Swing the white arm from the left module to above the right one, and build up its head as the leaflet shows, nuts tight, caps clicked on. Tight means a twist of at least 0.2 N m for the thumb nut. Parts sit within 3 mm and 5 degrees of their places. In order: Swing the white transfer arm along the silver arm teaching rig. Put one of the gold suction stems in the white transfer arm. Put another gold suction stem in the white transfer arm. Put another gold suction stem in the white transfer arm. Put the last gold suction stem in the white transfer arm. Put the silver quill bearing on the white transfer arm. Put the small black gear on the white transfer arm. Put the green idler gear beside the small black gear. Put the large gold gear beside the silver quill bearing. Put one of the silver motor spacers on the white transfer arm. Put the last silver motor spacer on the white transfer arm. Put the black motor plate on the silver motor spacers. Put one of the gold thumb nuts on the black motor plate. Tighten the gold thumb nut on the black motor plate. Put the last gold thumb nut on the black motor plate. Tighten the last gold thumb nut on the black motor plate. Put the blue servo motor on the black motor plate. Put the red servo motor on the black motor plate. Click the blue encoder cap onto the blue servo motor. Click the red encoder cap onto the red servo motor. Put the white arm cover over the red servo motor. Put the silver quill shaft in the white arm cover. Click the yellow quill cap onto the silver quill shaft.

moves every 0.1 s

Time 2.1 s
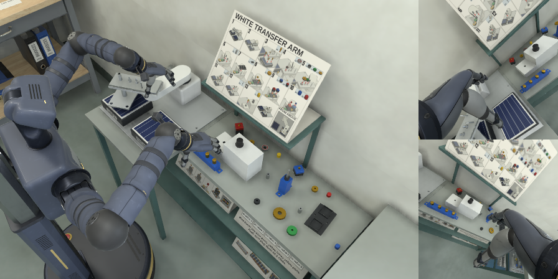C551 R487751432500600500582500557096t515488623i521606624m504606625r487607622l472604602e438700343 L448755515500600500418500443096t515512623i521394624m504394625r487393622l472396602e370728553

hold
R500497500 L500497500
R500490500e500491500 L500490500e500491500
R500482500e500482500 L500481500e500482500
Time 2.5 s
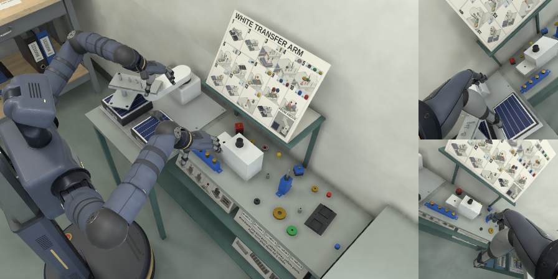C551 R488748432500600500582500557096t515488623i521606624m504606625r487607622l472604602e438698343 L449751515500600500418500443096t515512623i521394624m504394625r487393622l472396602e370727553

R499477500e500478500 L499476500e500477500
R499477500e500479500 L499478500e500478500
R500481500e500480500 L500482500e500480501
R500490500e500485500 L500490500e500487501
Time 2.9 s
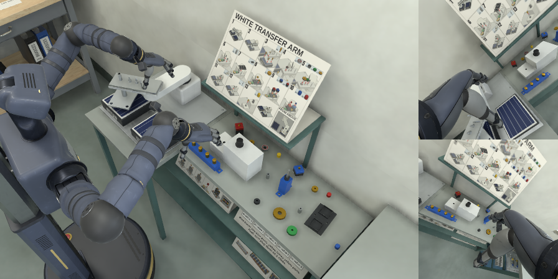C551 R487739432500600500582500557096t515488623i521606624m504606625r487607622l472604602e438689343 L448743515500600500418500443096t515512623i521394624m504394625r487393622l472396602e370717553

L500497500
R500500500
hold
hold
hold
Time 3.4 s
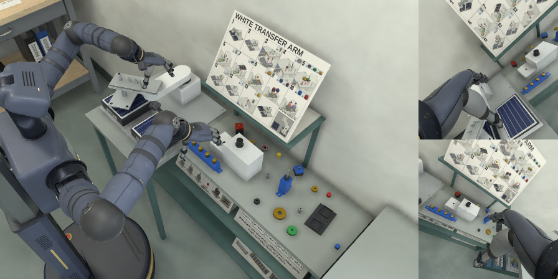C551 R487739432500600500582500557096t515488623i521606624m504606625r487607622l472604602e438688343 L448743515500600500418500443096t515512623i521394624m504394625r487393622l472396602e370716553

R500500499
R503501495500501500500
R506504487500504500500
R509507479501506501500
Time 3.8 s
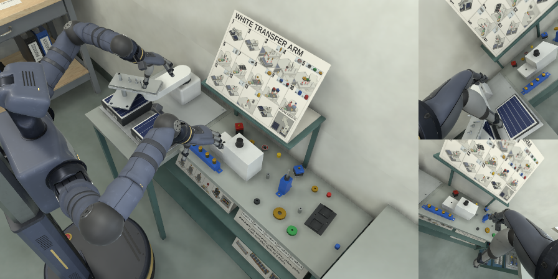C551 R489740429500600500584500554096t515488623i521606624m504606625r487607622l472604602e438689341 L448743515500600500418500443096t515512623i521394624m504394625r487393622l472396602e370716553

R511512472501507501500e501522479
R513517467502508502500e502530475
R513523466502509503500e502535475
R510529468501509503500e503540476
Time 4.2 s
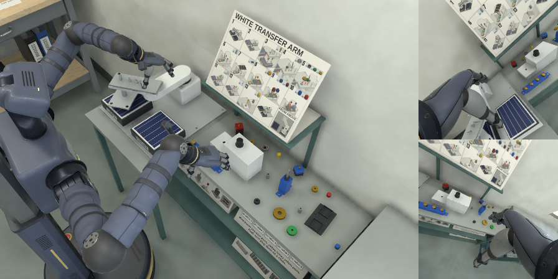C551 R494749415497600504590501543096t515488623i521606624m504606625r487607622l472604602e438701331 L448743515500600500418500443096t515512623i521394624m504394625r487393622l472396602e370716553

R507535472501509504500e506546479
R504541480501507505500e509550483
R500545490501505505500e513553490
R497545501500503505500e518554498
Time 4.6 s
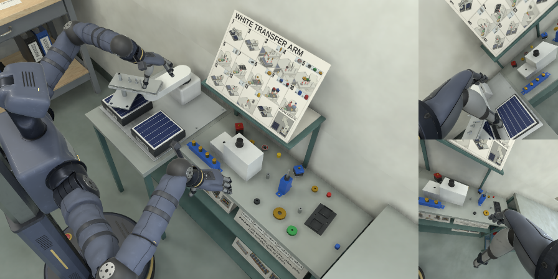C551 R495766408490599507594507535096t515488623i521606624m504606625r487607622l472604602e442723323 L448742515500600500418500443096t515512623i521394624m504394625r487393622l472396602e370716553

R493544513499500504500e523555506
R489541524499497503500e525556513
R486535533499495501500e527553521
R484528538499494499500e527543528
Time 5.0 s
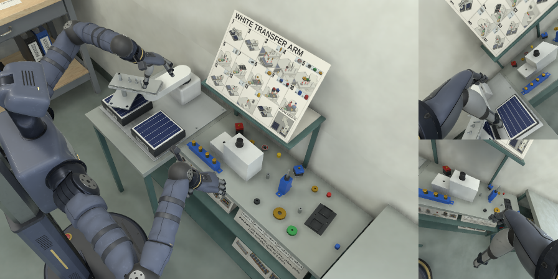C551 R490783419486599505591511539096t515488623i521606624m504606625r487607622l472604602e452746328 L448743515500600500418500443096t515512623i521394624m504394625r487393622l472396602e370716553

R482519542499492497500e527534532
R481514542498491496500e526527535
R481509540498492495500e524521535
R482505536499492494500e520515534
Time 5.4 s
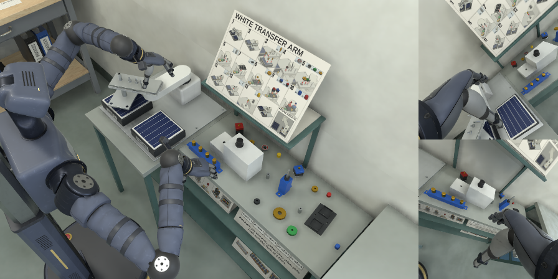C551 R483788437492600502587506550096t515488623i521606624m504606625r487607622l472604602e463758343 L448743515500600500418500443096t515512623i521394624m504394625r487393622l472396602e370716553

R484502531499493494500e517508530
R487500525499494495500e514504526
R490499518500496496500e509503519
R493499511500497497500e505503512
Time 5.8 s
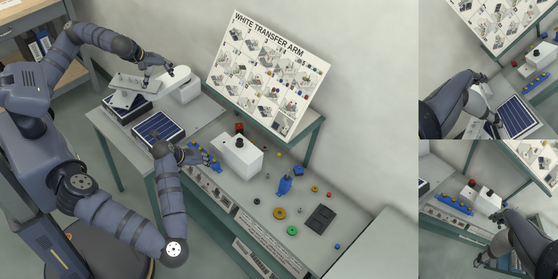C551 R478789446499600500583501556096t515488623i521606624m504606625r487607622l472604602e470761354 L448742515500600500418500443096t515512623i521394624m504394625r487393622l472396602e370716553

R496499505e503499506
Re501499502
R500500500
hold
hold
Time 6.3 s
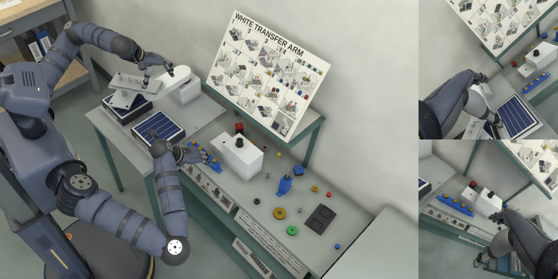C551 R478788447500600500582500557096t515488623i521606624m504606625r487607622l472604602e470761356 L448742515500600500418500443096t515512623i521394624m504394625r487393622l472396602e370716553

L489500503500506500500
L478500505500513500500
L471500507500517500500
L469500507500518500500
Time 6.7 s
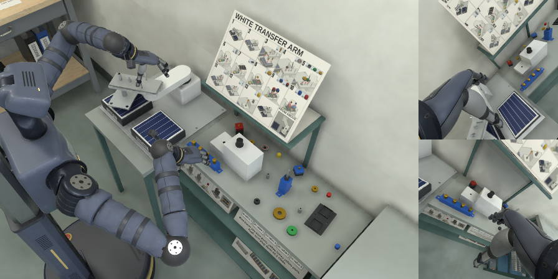C551 R478788447500600500582500557096t515488623i521606624m504606625r487607622l472604602e470761355 L441742517500600500410500457096t515512623i521394624m504394625r487393622l472396602e361719558

L472500506500517500500
L478500504500514500500
L487500502500508500500
hold
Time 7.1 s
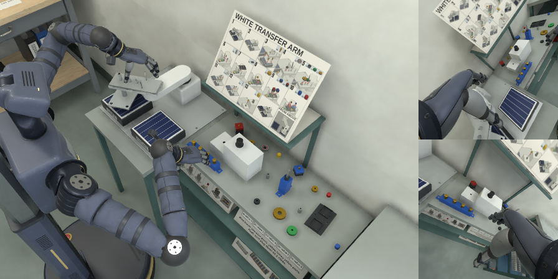C551 R478788447500600500582500557096t515488623i521606624m504606625r487607622l472604602e470761355 L431743519501600500403501475096t515512623i521394624m504394625r487393622l472396602e350723562

hold
hold
B500500498
B500500492
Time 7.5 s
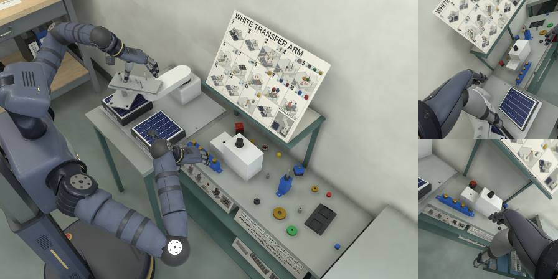C551 R478789447500600500582500557096t515488623i521606624m504606625r487607622l472604602e470761355 L432743519500600500403500476096t515512623i521394624m504394625r487393622l472396602e350723562

B500500483
B500500473
R501500498 B500500464
B500500456
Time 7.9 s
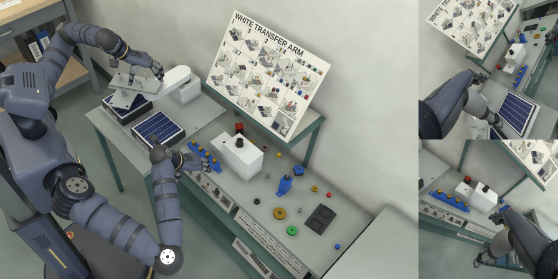C551 R479788438500600500586500551096t515488623i521606624m504606625r487607622l472604602e465761347 L438743513500600500402500483096t515512623i521394624m504394625r487393622l472396602e360723562

B500500449
L500500499 B500500442
L501500499500501500500 B500500435
R500500499 B500500430
